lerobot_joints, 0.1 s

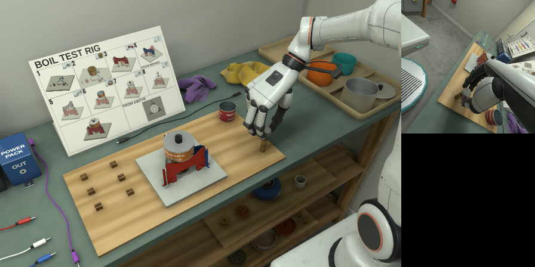R joints 19 10 110 7 92 -153, 486 -22 957, 1 -1 -100, -6 100 -1, 25, tips 21 44 176, 34 89 178, 9 90 177, -14 58 84, -30 57 76. Torso joints 463. Base. Camera -64 503 1629, 64 -35 -68, -49 -87 0
{"j1.pos": 18.6, "j2.pos": 10.4, "j3.pos": 110.0, "j4.pos": 7.2, "j5.pos": 92.1, "j6.pos": -152.8, "grip.pos": 18, "thumb_x.pos": 21.4, "thumb_y.pos": 43.7, "thumb_z.pos": 175.9, "index_x.pos": 33.5, "index_y.pos": 89.3, "index_z.pos": 178.4, "middle_x.pos": 9.1, "middle_y.pos": 90.1, "middle_z.pos": 176.9, "ring_x.pos": -13.6, "ring_y.pos": 57.8, "ring_z.pos": 84.5, "little_x.pos": -30.1, "little_y.pos": 57.2, "little_z.pos": 76.1, "t1.pos": 463.1, "forward.pos": 0.0, "left.pos": 0.0, "turn_left.pos": 0.0}

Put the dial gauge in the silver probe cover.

{"j1.pos": 17.4, "j2.pos": 8.5, "j3.pos": 107.5, "j4.pos": 5.3, "j5.pos": 96.5, "j6.pos": -151.4, "grip.pos": 7, "thumb_x.pos": 22.4, "thumb_y.pos": 52.7, "thumb_z.pos": 173.9, "index_x.pos": 32.5, "index_y.pos": 82.8, "index_z.pos": 176.2, "middle_x.pos": 9.1, "middle_y.pos": 87.2, "middle_z.pos": 175.9, "ring_x.pos": -14.6, "ring_y.pos": 58.4, "ring_z.pos": 81.7, "little_x.pos": -30.1, "little_y.pos": 58.2, "little_z.pos": 73.1, "t1.pos": 463.1, "forward.pos": 0.0, "left.pos": 0.2, "turn_left.pos": 0.0}
